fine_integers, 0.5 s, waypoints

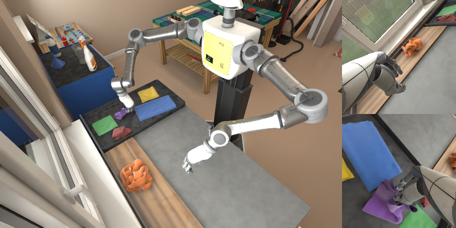R 642 -316 84, 11 -45 -89, -21 86 -46, 0, tips 16 37 136, 26 53 135, 6 55 137, -11 53 132. L 616 375 201, 0 0 -100, -94 33 0, 30, tips 15 -28 135, 24 -74 136, 6 -74 135, -11 -74 132. Base. Camera 943 739 1061, -37 -59 -72, -81 59 -7
64219,-31554,8446,-3604,29798,-7302,49,1616,3695,13577,2635,5274,13530,616,5455,13650,-1118,5255,13214,61605,37488,20150,18154,-25623,34,2987,1476,-2769,13455,2437,-7393,13551,608,-7358,13515,-1131,-7399,13155,0,0,0

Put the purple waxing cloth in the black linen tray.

64493,-31357,6117,-2971,29621,-8258,0,1901,6058,12783,2244,4198,13052,574,4724,13284,-1111,5160,13156,61597,37484,20155,18160,-25632,45,2982,1485,-2769,13459,2435,-7396,13549,606,-7361,13511,-1129,-7331,13126,0,-5,0
